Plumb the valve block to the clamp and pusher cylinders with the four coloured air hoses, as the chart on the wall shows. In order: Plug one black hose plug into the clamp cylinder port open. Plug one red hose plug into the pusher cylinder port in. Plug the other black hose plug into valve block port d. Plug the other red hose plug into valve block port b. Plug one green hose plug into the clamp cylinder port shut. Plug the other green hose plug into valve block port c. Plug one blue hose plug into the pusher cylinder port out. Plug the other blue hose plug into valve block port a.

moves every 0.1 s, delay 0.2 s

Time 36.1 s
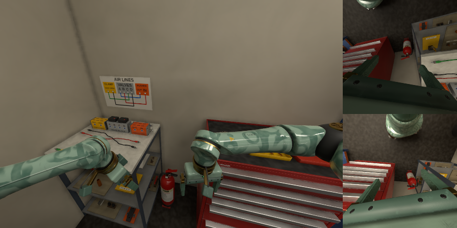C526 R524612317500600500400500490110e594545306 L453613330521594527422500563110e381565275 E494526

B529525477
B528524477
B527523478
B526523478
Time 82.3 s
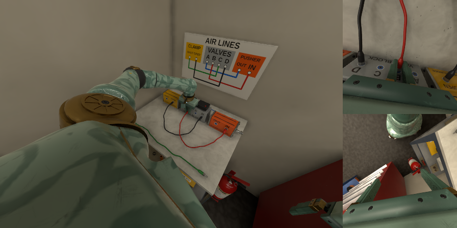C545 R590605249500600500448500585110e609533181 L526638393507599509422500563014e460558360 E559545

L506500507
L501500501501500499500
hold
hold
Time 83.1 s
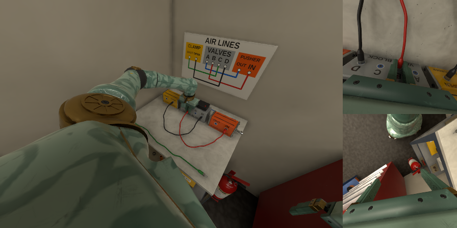C545 R590605248500600500448500585110e609533181 L526638394507599509422500563013e461558360 E559545

L498500497
L498500496500500499500
hold
hold
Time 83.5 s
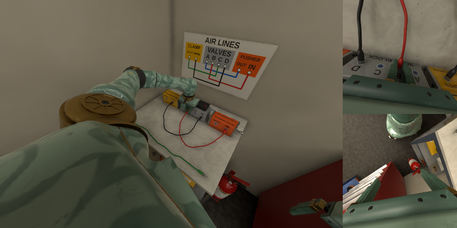C545 R590605248500600500448500585110e608533180 L526638393508599510422500563013e460558359 E559545

L499499497499500500518
L500500498
hold
L500498499
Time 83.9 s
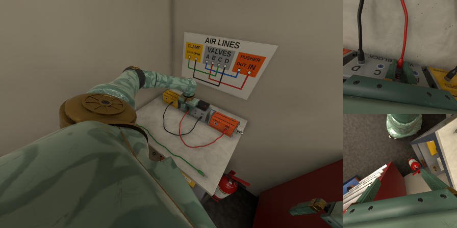C545 R590605248500600500448500585110e608533181 L526638393508599509422501563031e459558360 E559545

L494489493
L485479486500498500500
L467475483501490500500
L452478484500481500504
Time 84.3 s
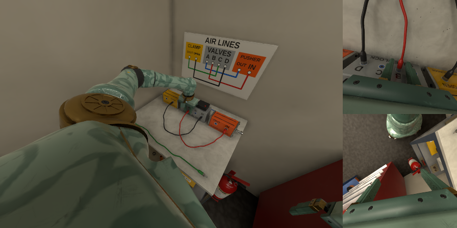C545 R590605248500600500448500585110e608533180 L524635391508599509422501563031e458557359 E559545

L443487490499474500500
L440495495499470500497
L441499497500468501500
L441500496500467501500
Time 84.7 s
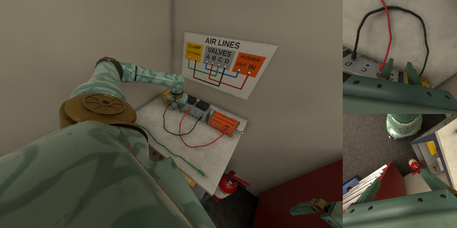C545 R590605248500600500448500585110e609533181 L505627386506599512407501537035e440549357 E559545

L442500497499468500500
L441500499499468500500
L440501498500468500500e472482479
L440502496500468500505
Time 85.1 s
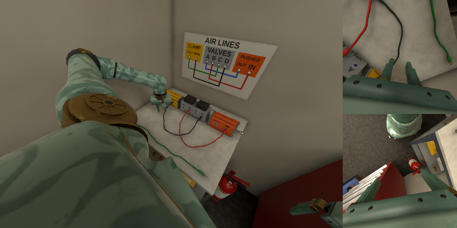C545 R590605248500600500448500585110e609533181 L480627385500599513400501490032e425540349 E559545

L441502496500468500500
L442503496500469501497
L443510496500474501500
L447518494500480500500e490495488
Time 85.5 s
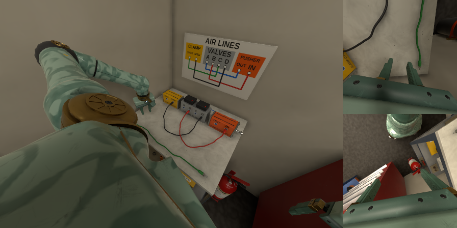C545 R590606249500600500448500585110e609533181 L455629383494599511416501446036e415533341 E559545

L458519495500487500500e493501492
L471516496500493500500
L486509498500497501500
hold
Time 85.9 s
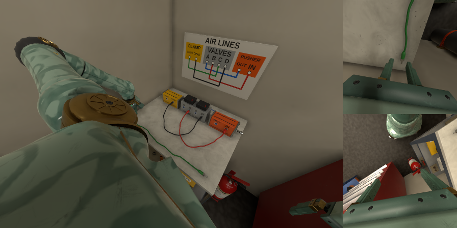C545 R590605248500600500448500585110e609533181 L435635381491599509433501426034e410529335 E559545

hold
hold
hold
L501511498500499500500
L503521497500497500500
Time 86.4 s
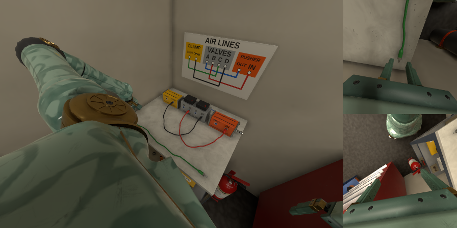C545 R590605248500600500448500585110e609533181 L432637381490599509434500424034e410529335 E559545

L503522497500497500500
L502517498500498500500
L500512498
L500507499501499500500
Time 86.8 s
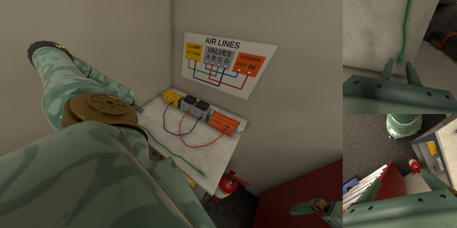C545 R590605248500600500448500585110e609533181 L433644380490599509437500422034e413532339 E559545

L500505500
L500504500
hold
hold
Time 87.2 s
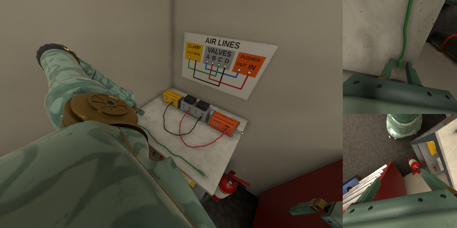C545 R590605248500600500448500585110e609533181 L434648380489599509438501422034e415534341 E559545

L499500500500500500466
hold
hold
hold
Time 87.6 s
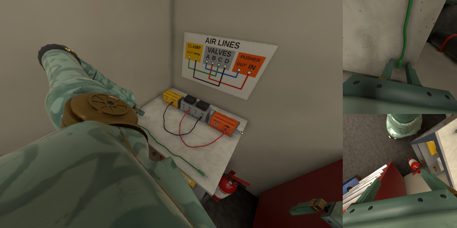C545 R590605248500600500448500585110e609533181 L433648380489599509438500422016e415535341 E559545

hold
hold
L503487503
L506472506
L508462509500501500500e488489487
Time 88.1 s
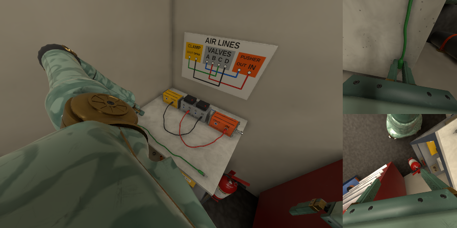C545 R590605248500600500448500585110e609533181 L434648380489599509438500422013e415534341 E559545

L511459512500505500500e490491488
L519466517499514500500e497496496
L526477520499524500500e504504504
L529488524500530500500
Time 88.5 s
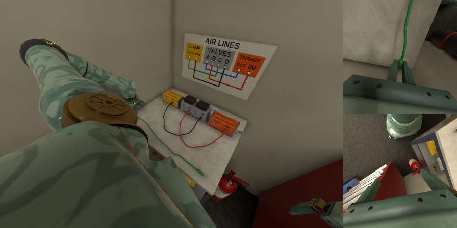C545 R590605249500600500448500585110e609533181 L438632385490599510434501425013e411530336 E559545

L526497523500531500500
L526500522500531500500
L525500521500532500500
L526500521500532500500
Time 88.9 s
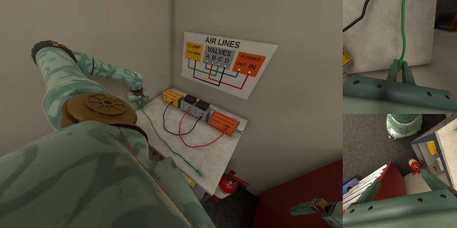C545 R590605248500600500448500585110e608532181 L449627394495599512408500460013e413532339 E559545

L527500522500532499500
L526500522500531500500
L525500521500531500500
L526501522500531500500
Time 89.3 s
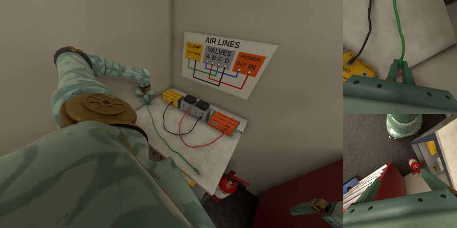C545 R590605248500600500448500585110e608532181 L460628404501599512400501506013e420538346 E559545

L528504523500531500500
L530511524501526500500
L529517523501519500500
L524519520501513500500e537516513
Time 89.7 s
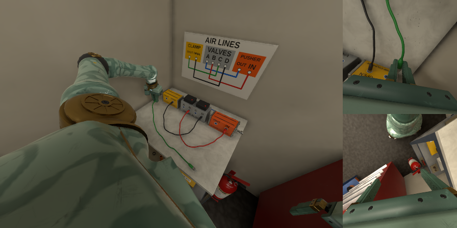C545 R590605248500600500448500585110e609532181 L472629413507599510413501549013e430544352 E559545

L518518515501508500500
L509510509501504500500
hold
hold
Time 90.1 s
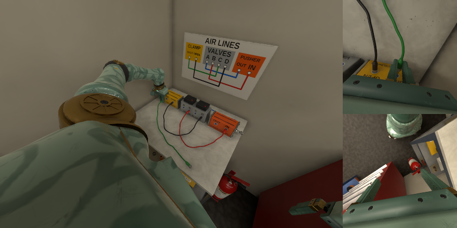C545 R590606248500600500448500585110e609533181 L482638421508599509423501563013e445552358 E559545

hold
hold
hold
L502500501
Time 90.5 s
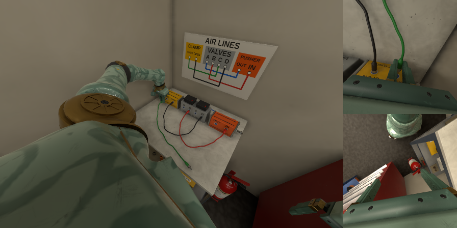C545 R590605248500600500448500585110e609533181 L482638422508599509423501564013e447553358 E559545

L503500502500499501500
L503500502
L503499503
L503499503501500500500
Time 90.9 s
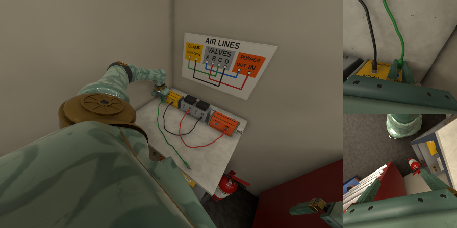C545 R590605248500600500448500585110e609533181 L483638422508599509422500563013e448553358 E559545

L504500503
L504500503
L504499504
L505499504
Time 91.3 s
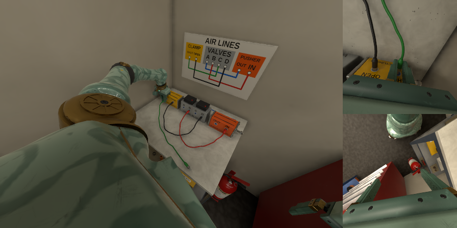C545 R590605248500600500448500585110e609533181 L484638424507599510422499563013e450554359 E559545

L505499504
L505499504
L505500505
L506500506
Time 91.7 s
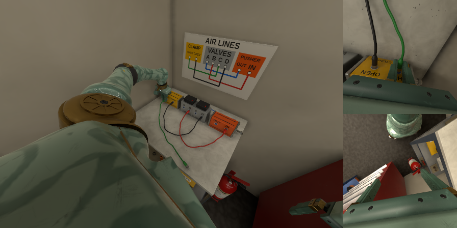C545 R590605248500600500448500585110e609533181 L485638425507599510422499563013e453555359 E559545

L507500507
L508500508
L508500507
L501500500501500499500
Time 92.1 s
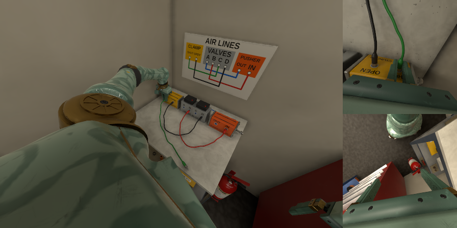C545 R590605249500600500448500585110e609533181 L486638427506599509422499563013e456556360 E559545

hold
hold
hold
hold
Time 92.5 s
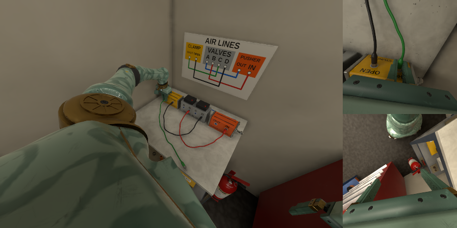C545 R590605248500600500448500585110e609533181 L486638426506599509422499563013e455556359 E559545

hold
L502499498
L500499496
L500499495500500499500
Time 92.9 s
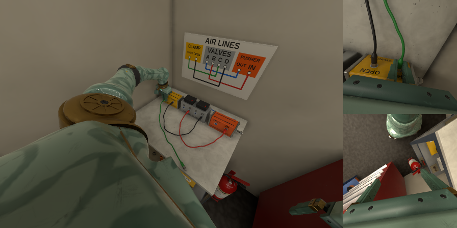C545 R590605248500600500448500585110e609533181 L486638426506599510422499563013e455556360 E559545

hold
hold
hold
hold
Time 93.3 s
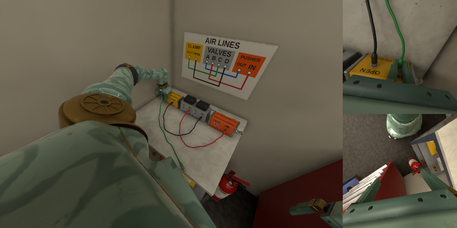C545 R590605248500600500448500585110e609533180 L486638426507599511422499562013e453555359 E559545

hold
hold
hold
hold
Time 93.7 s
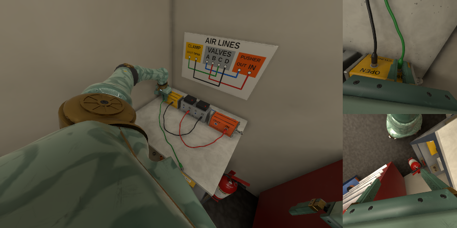C545 R590605248500600500448500585110e609533180 L486638426507599511422499562013e453555359 E559545

hold
hold
hold
hold
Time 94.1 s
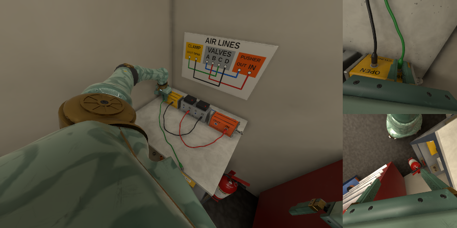C545 R590605248500600500448500585110e609533180 L486638426507599511422499562013e453555359 E559545

L500499496499501500519
L500499497
L500499500
L500498500
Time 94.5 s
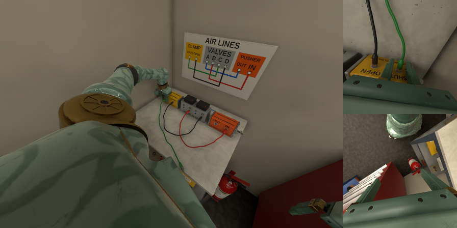C545 R590605248500600500448500585110e609533181 L486638425507599510422499563032e453555359 E559545

L495489493
L490479483500502500500
L491476467500509500500
L498479453499517499503
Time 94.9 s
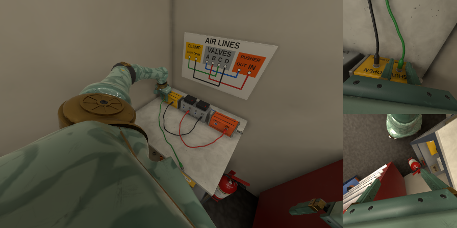C545 R590606248500600500448500585110e608533180 L485635423507599510422499563032e451554359 E559545

L507487443498525500500
L513495439498529500495
L516499439497531500500
L517500437497531500500
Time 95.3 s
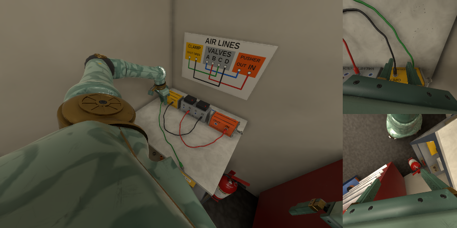C545 R590605248500600500448500585110e609533181 L486628404509599507443499582035e434545354 E559545

L518500438497531501500
L518500438498532501500
L518500439498532501500
L518500438498532501500
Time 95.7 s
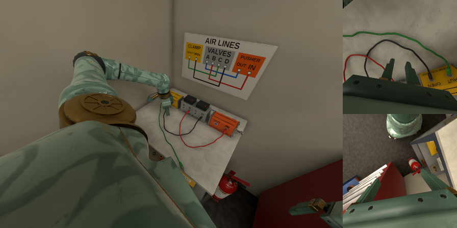C545 R590605248500600500448500585110e609533181 L493628378510599500484501599030e428542351 E559545

L518500440498531501503
L518500440498531501497
L516501441499531501500
L515501440499531501500
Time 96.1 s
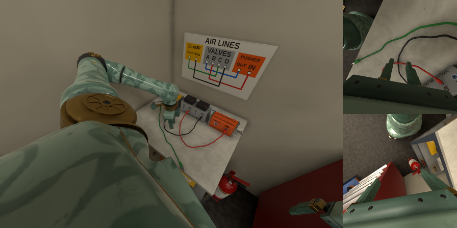C545 R590605248500600500448500585110e609533181 L501628353507600495530503595033e430544352 E559545

L514501440499530502500e533516512
L514502440499529502500e542518512
L513509445499523501500e546523509
L511517448499518501500
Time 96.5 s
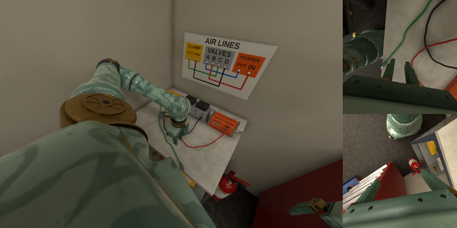C545 R590606249500600500448500585110e609533181 L507629327502600492569505572027e440550357 E559545

L509518460500511500500
L506516472500506500500
L502510485
hold
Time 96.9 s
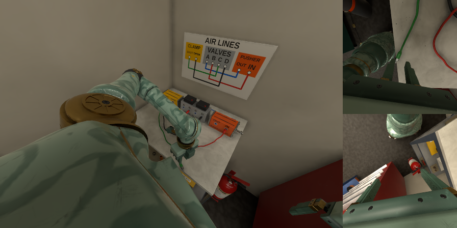C545 R590605248500600500448500585110e608533181 L512635308499600492584506555027e459560359 E559545

hold
hold
hold
L498511502500502499500
L497521504500505499500
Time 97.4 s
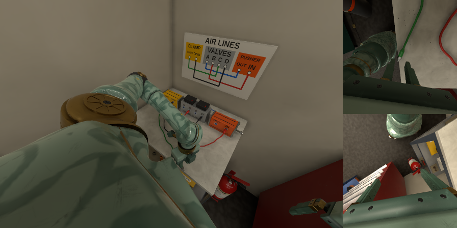C545 R590605248500600500448500585110e609533181 L512637306498600491584506554027e463563359 E559545

L496522504500505499500
L497517503
L498512502500502500500
L499508501
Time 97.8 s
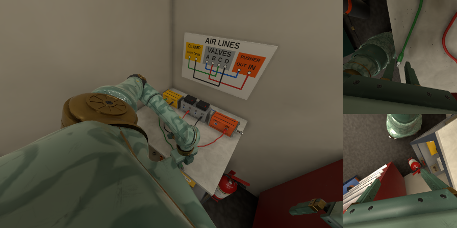C545 R590605248500600500448500585110e609533181 L511643307499600491587505549027e461566358 E559545

L500506501
L500504500
hold
hold
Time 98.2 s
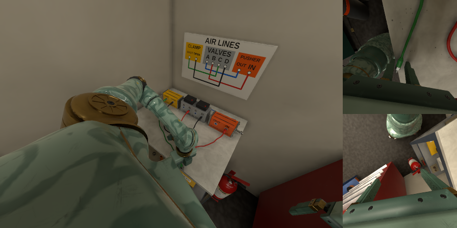C545 R590605248500600500448500585110e609533181 L511648308499600491588505548027e461567357 E559545

L500500500
L500500500500500500473
hold
hold
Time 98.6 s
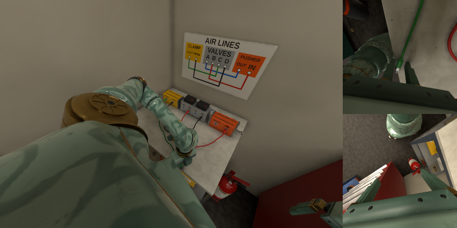C545 R590605248500600500448500585110e609533181 L511648308499600491588505548024e461567357 E559545

hold
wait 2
L501487504
L502474508
L503465511500499500500
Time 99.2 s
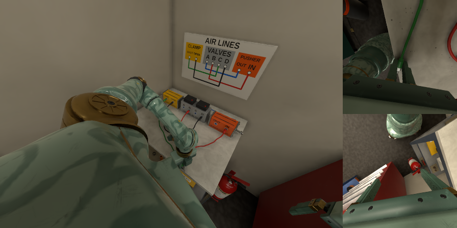C545 R590605248500600500448500585110e609533181 L511648308499600491588505548014e461567357 E559545

L505462515500496500500
L507466523500487500500
L509476530500478500500
L510488533500472500500
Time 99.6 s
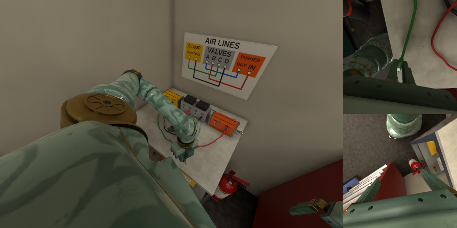C545 R590605248500600500448500585110e609533181 L512635312500600491587505550014e457560359 E559545

L510496533501470500500
L510499533502470500500
L510499533502470500500
L510499532501470499500
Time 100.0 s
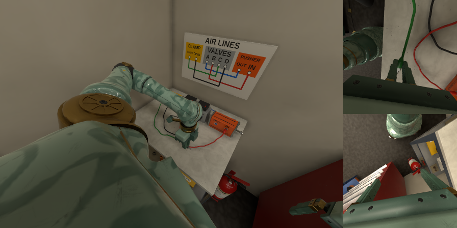C545 R590605248500600500448500585110e609533181 L516628326503600492562505578014e452554359 E559545

L509500532501470499500
L509500532501470500500
L509499533501470500500
L509499533502470500500
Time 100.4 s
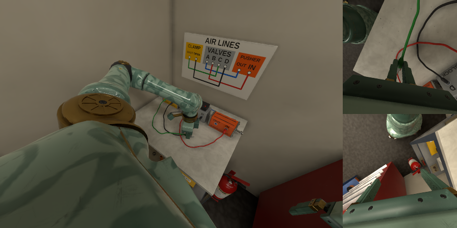C545 R590605248500600500448500585110e609533181 L521628340506600495522503598014e450553359 E559545

L508500532502470501500e506497502
L507500531501470501500e508497502
L507499532501470500500
L508502534501470500500
